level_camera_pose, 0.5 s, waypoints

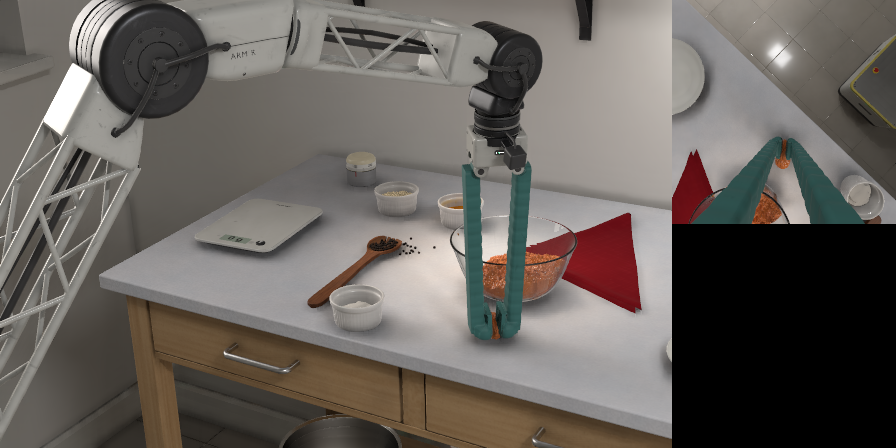R 199 798 1511, 0 100 5, -100 0 -8, 8. Camera 830, -2 38 92, 100 5 0
R550699628500600505400500492008

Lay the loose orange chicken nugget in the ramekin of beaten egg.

R549687628507600498402506482008
